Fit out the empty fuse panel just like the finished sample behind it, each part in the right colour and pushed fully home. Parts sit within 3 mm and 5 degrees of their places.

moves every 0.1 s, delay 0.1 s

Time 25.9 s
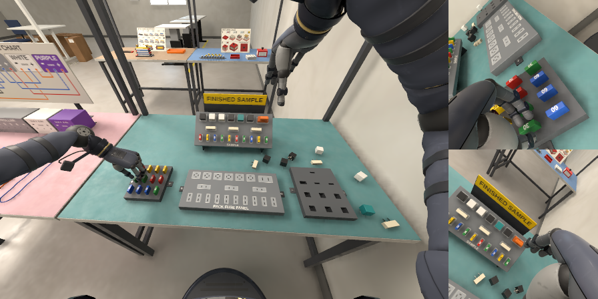C545 R532538341500600500501500600096t515488623i521606624m504606625r487607622l472604602e600533303 L411626338500600501400500505015t515468625i524438625m506440625r490460566l479461559e370558270 E500545

Lt500494500i500505500m500503501
hold
Li500505500m500504501
Lt500497500i500505500m500504500
Lt500493498i499503499m500502499
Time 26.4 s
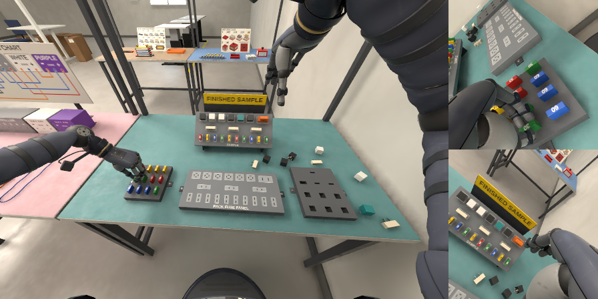C545 R532538341500600500501500600096t515488623i521606624m504606625r487607622l472604602e600533303 L411627338500600500400500505007t515464625i524442626m506443626r490460566l479461559e370558270 E500545

Lt502481493i498508497m500508496r500500498l500500498
Lt503471487i497512495m499512493r500500497l501500497
Lt504472486i497513494m499513492
Lt504472487i497515494m499515492r500500497l501499497
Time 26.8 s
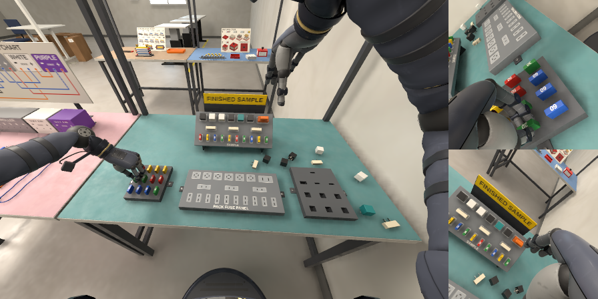C545 R533538341500600500501500600096t515488623i521606624m504606625r487607622l472604602e600533303 L411627338500600500400500505001t515460624i524444625m506444625r490460564l479461557e371558270 E500545

Li497515493r500500497
L500497500t503473487l500500498
L500495500i497514494r500500497l500500498
L499491500
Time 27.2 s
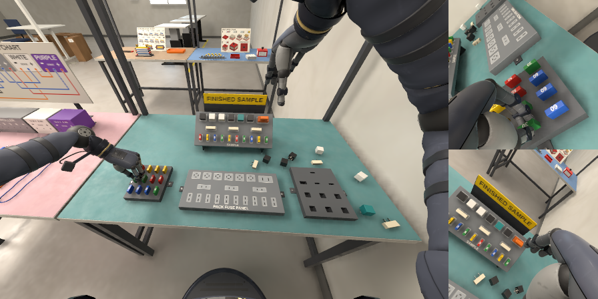C545 R532538341500600500501500600096t515488623i521606624m504606625r487607622l472604602e600533303 L411626338500600500400500505000t516460624i524445625m510444625r490460561l479460555e370558269 E500545

L499487500r500499497l500499498
L499486500
L500487500
L500489499t504472486i496513494m495515491r499499499l500499499
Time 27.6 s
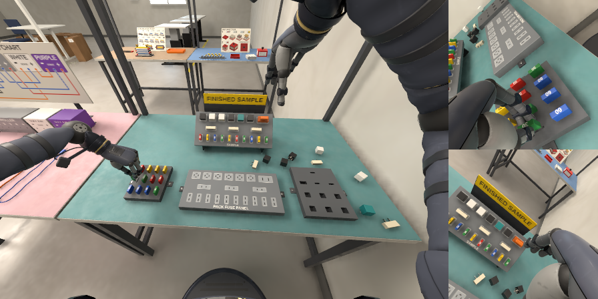C545 R532538341500600500501500600096t515488623i521606624m504606625r487607622l472604602e600533303 L411622338500600500400500505000t516460624i525445625m510444625r491459558l479460552e370557269 E500545

L500490499
L500492500
L501495500m502514493r500499499
hold
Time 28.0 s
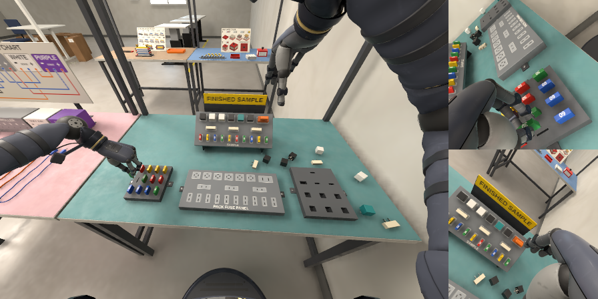C545 R532538341500600500501500600096t515488623i521606624m504606625r487607622l472604602e600533303 L411617338500600500400500505000t516460624i525444625m502446624r490459557l478459552e370556268 E500545

L500499500
Lt501473487i495515494r500499499l500500499
hold
L502499499m495515492
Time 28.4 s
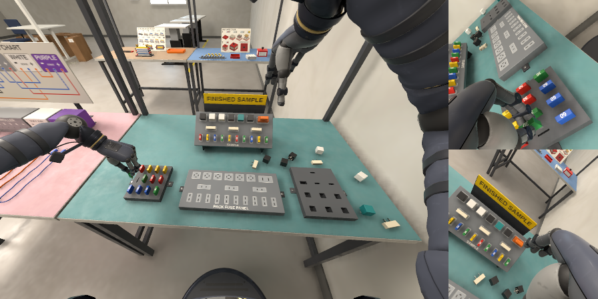C545 R532538341500600500501500600096t515488623i521606624m504606625r487607622l472604602e600533303 L411617338500600500400500505000t517460624i524444625m510445625r490457556l478458551e370556268 E500545

L508495497
L516490494e498494498
L530489491t503473487i498516493m503511494e499493499
L542490488e501496501
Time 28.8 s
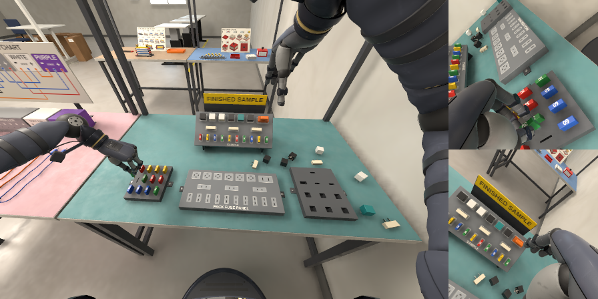C545 R533538341500600500501500600096t515488623i521606624m504606625r487607622l472604602e600533303 L416614336500600500400500505000t517460624i523443626m501448624r490457556l478458551e370554267 E500545

L548494487e502498505
L549497488t500473487e504498509
L549499487e506498512
L549499487e507498515
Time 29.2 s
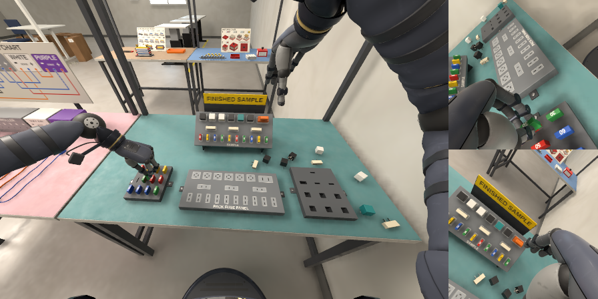C545 R532538341500600500501500600096t515488623i521606624m504606625r487607622l472604602e600533303 L437612331499600500400499505000t517460624i524444626m504446625r490457556l478458551e371553271 E500545

L550499487e510498518
L550498487m501512493
L549498488
L548498489
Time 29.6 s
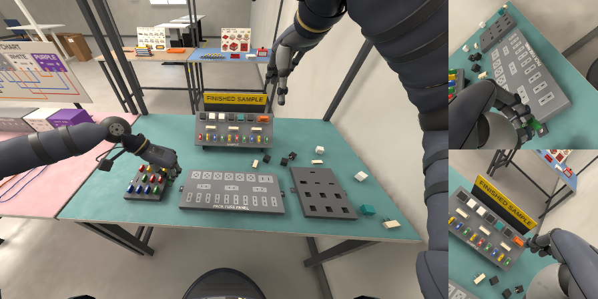C545 R533538341500600500501500600096t515488623i521606624m504606625r487607622l472604602e600532303 L458611325499600500400499505000t517460624i524444626m505446625r490457556l478458551e377551281 E500545

L543500489
L537500490t500474488e517493521
L528500493e513494516
L518499496
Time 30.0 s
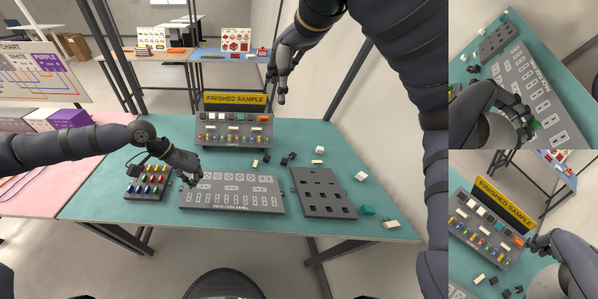C545 R532537341500600500501500600096t515488623i521606624m504606625r487607622l472604602e599532303 L476610321499600500400499506000t516460624i524444626m505445625r490457556l478458551e384549290 E500545

L509500497
hold
hold
hold
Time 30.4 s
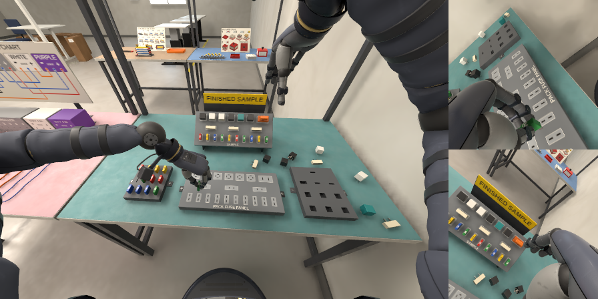C545 R532538341500600500501500600096t515488623i521606624m504606625r487607622l472604602e600533303 L480611320500600500400500505000t516460624i524444625m505445625r490457556l478458551e385549291 E500545

L509500499501500499500
L520501498t499474488i496516493
L533503497501501499500
L544504497e530497527
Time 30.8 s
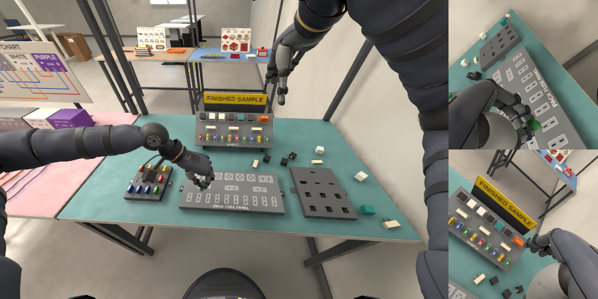C545 R533538341500600500501500600096t515488623i521606624m504606625r487607622l472604602e600532303 L485611320501600501400501506000t516460624i524444625m505445625r490457556l478458551e390550296 E500545

L549504496501501498500e536496528
L549504495e538497526
L548503495501500498500e541499524
L548502495502500498500e541499521
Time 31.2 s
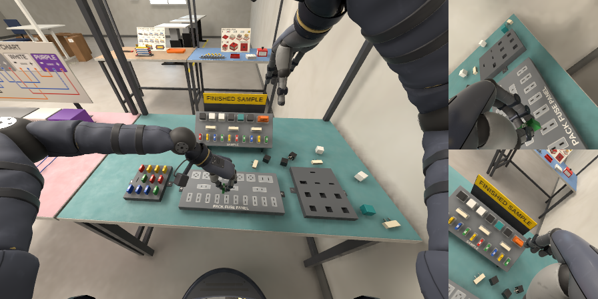C545 R532538341500600500501500600096t515488623i521606624m504606625r487607622l472604602e600532303 L506613318502600502400502507000t515460624i523444625m505445625r490457556l478458551e407549308 E500545

L548504494502501498500e541501518
L548504495501501498500e544503516
L548503496501501497500e544502513
L547505495
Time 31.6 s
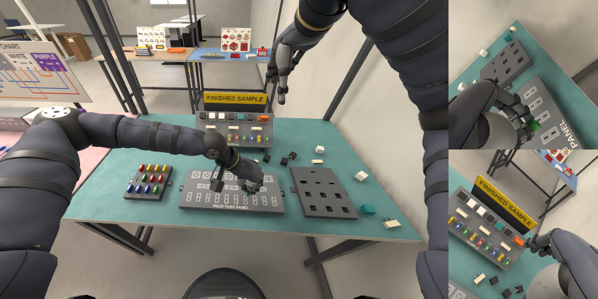C545 R532539341500600500501500600096t515488623i521606624m504606625r487607622l472604602e600533303 L528615316505600503400505508000t515460624i523444625m505445625r490457556l478458551e426550315 E500545

L541509496501500498500
L534511498
L522512500
L513510500
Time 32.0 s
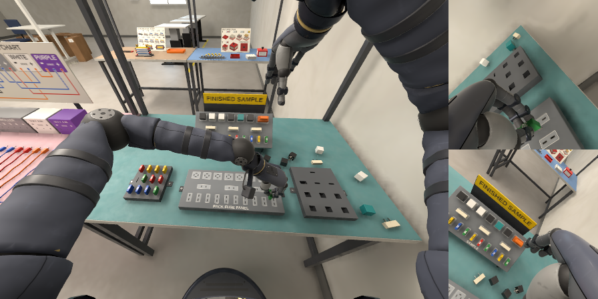C545 R532538341500600500501500600096t515488623i521606624m504606625r487607622l472604602e599533303 L544619314507600504401507509000t515460624i523444625m505445625r490457556l478458551e441553317 E500545

L506505500
hold
hold
L500501499499499500500
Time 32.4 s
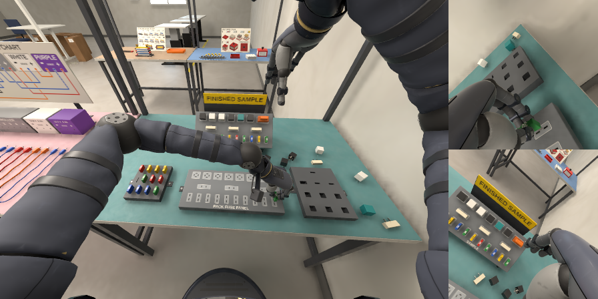C545 R532538341500600500501500600096t515488623i521606624m504606625r487607622l472604602e600533303 L547621315507600504401507508000t515460624i523444625m505445625r490457556l478458551e442554318 E500545

L500502499498499500500
L500503498497499499500
L500502498497498499500
L500501499498499500500t499475488i497516492m500513492
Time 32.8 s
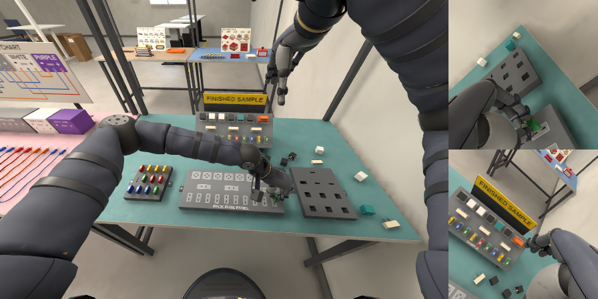C545 R532538341500600500501500600096t515488623i521606624m504606625r487607622l472604602e600533303 L547622314508600501401508506000t515460624i523444625m505445625r490457556l478458551e442556317 E500545

L500500499
hold
hold
Lt500477489i497513494m499513493
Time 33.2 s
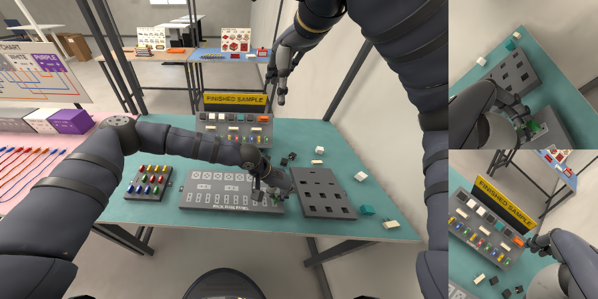C545 R532538341500600500501500600096t515488623i521606624m504606625r487607622l472604602e600533303 L547622314508600500400508506000t513460624i523446625m506444625r490457556l478458551e442556317 E500545

Lt500480492i498511495m499511494
Lt500483493i498510496
Lt500485495i499509497m500510495
Lt500486495i499508497m500509495
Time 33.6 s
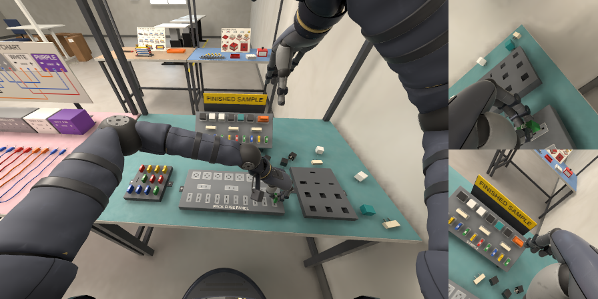C545 R532538341500600500501500600096t515488623i521606624m504606625r487607622l472604602e600533303 L547622314508600500400508506001t513461624i523446625m505444625r490457556l478458551e442556317 E500545

Lt500487495i499507497
Lt501487495m500508496
Lt501487496i498506498
Lt501488496m500507496
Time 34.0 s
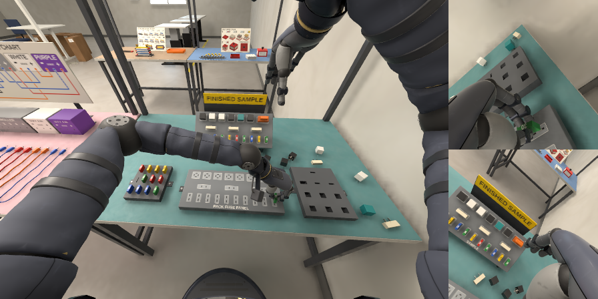C545 R532538341500600500501500600096t515488623i521606624m504606625r487607622l472604602e600533303 L547622314508600500400508506001t513462624i524446625m506445625r490457556l478458551e442556317 E500545

Li499506498
hold
hold
hold
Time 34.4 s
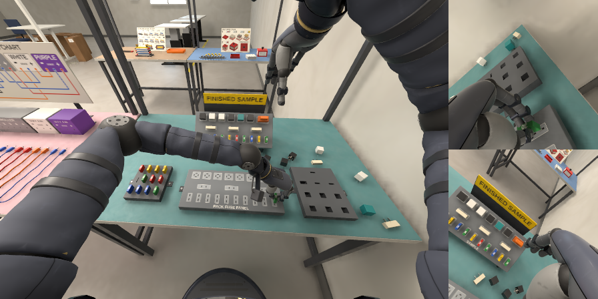C545 R532538341500600500501500600096t515488623i521606624m504606625r487607622l472604602e600533303 L547622314508600500400508506002t513462624i524446625m506444625r490457556l478458551e442556317 E500545

Lt501488496m499507497
hold
hold
L500500500500498500500
L500500500500496500500
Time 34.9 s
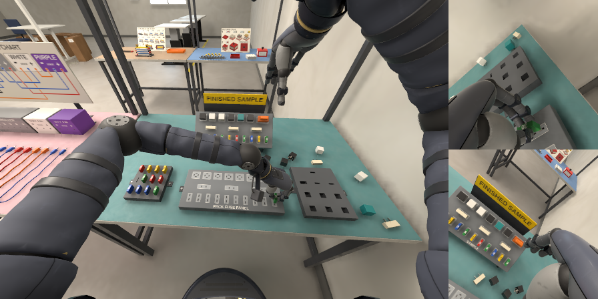C545 R532538341500600500501500600096t515488623i521606624m504606625r487607622l472604602e600533303 L547622314508600500400508506002t513462624i524446625m506444625r490457556l478458551e442556317 E500545

L500500499500494501500e503492501
L501501499501493501500t502488496e503490501
L501500499501493500500e503493501
L500500499501494500500
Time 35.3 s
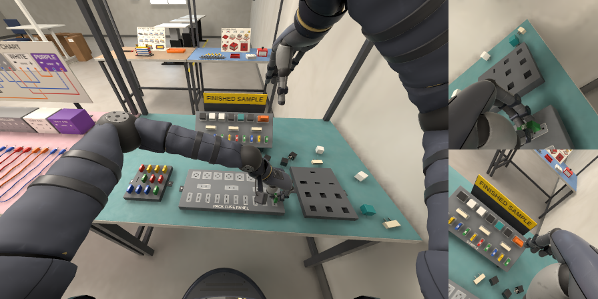C545 R532538341500600500501500600096t515488623i521606624m504606625r487607622l472604602e600533303 L547622313507600501400507497002t514462624i524446625m506445625r490457556l478458551e443553318 E500545

L500501499501495501500
hold
L500499500500499500500
L500499500
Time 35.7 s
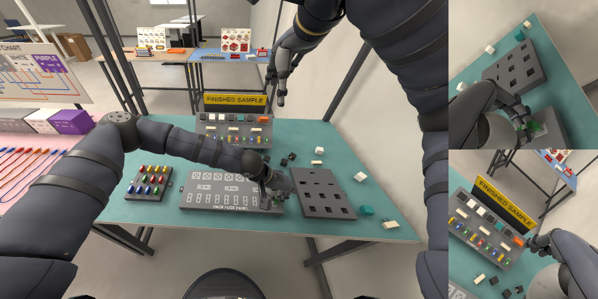C545 R532539341500600500501500600096t515488623i521606624m504606625r487607622l472604602e600533303 L547623313506600503401506491002t514462624i524446625m506445625r490457556l478458551e444553318 E500545

hold
Lt503488496i498506497
hold
L500501500
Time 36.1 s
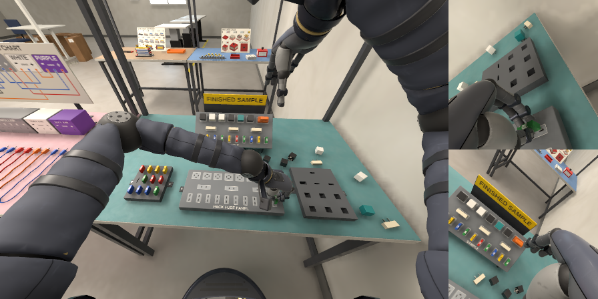C545 R532539341500600500501500600096t515488623i521606624m504606625r487607622l472604602e600533303 L547623313506600503401506491002t515462624i523445625m506445625r490457556l478458551e444553318 E500545

L500502500
L500502500
L500502500
L500503500
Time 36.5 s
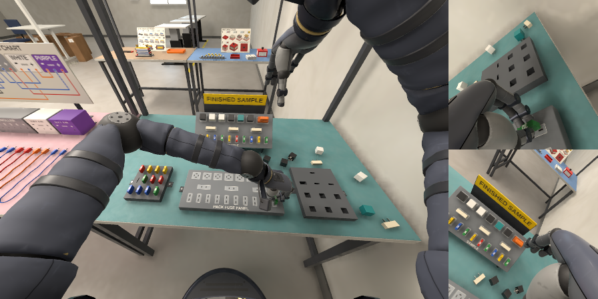C545 R532539341500600500501500600096t515488623i521606624m504606625r487607622l472604602e600533303 L547624313506600503401507491002t515462624i523445625m506446624r490457556l478458551e444554318 E500545

L500503500
L500504500
hold
hold
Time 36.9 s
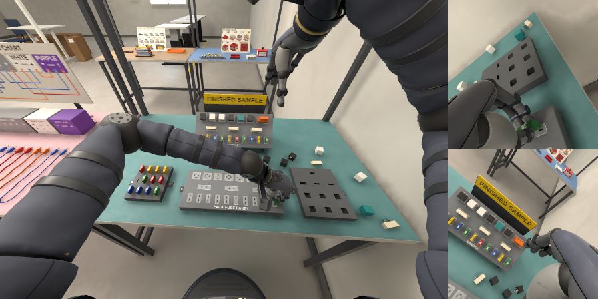C545 R532539341500600500501500600096t515488623i521606624m504606625r487607622l472604602e600533303 L547624314507600503401507491001t515462624i523445625m506446624r490457556l478458551e444554318 E500545

L499501499
L499498499
hold
hold
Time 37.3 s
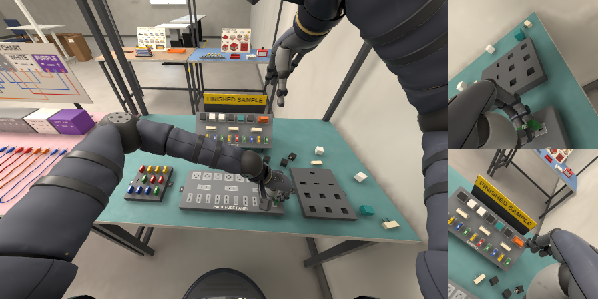C545 R532539341500600500501500600096t515488623i521606624m504606625r487607622l472604602e600533303 L547623313506600503401506491002t515462624i523445625m506446624r490457556l478458551e444554318 E500545

L500499500
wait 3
L501500500500502502500
L501500500501504503500
L501500500501505504500
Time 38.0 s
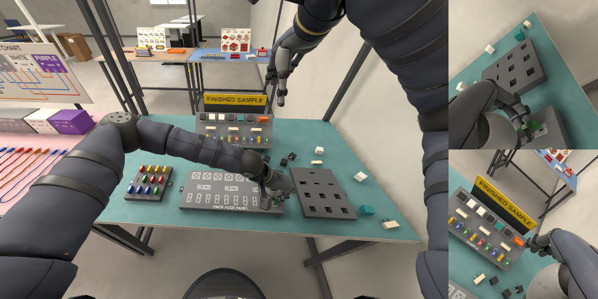C545 R532539341500600500501500600096t515488623i521606624m504606625r487607622l472604602e600533303 L547623313505600503400505493002t515462624i523445625m506446624r490457556l478458551e445553318 E500545

L501500500501505504500
hold
L500500500500501501500
hold
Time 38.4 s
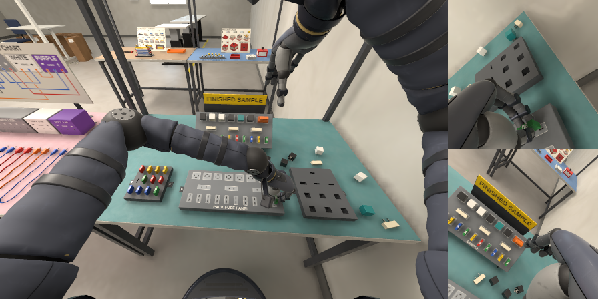C545 R532539341500600500501500600096t515488623i521606624m504606625r487607622l472604602e600533303 L547623314500600504400501498002t515462624i523445625m506446624r490457556l478458551e447551318 E500545

hold
L500501499
L500502499
L500502500
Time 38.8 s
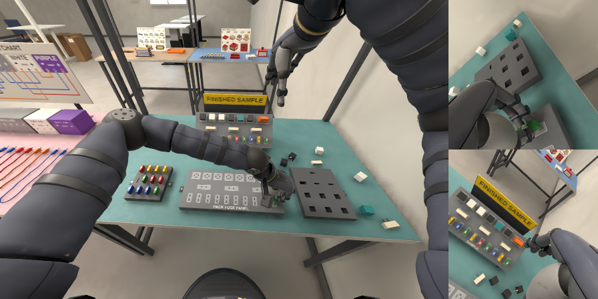C545 R532539341500600500501500600096t515488623i521606624m504606625r487607622l472604602e600533303 L547624313500600504400500498002t515462624i523445625m506445624r490457556l478458551e447552318 E500545

L500502500
L499502500
L499503500
hold
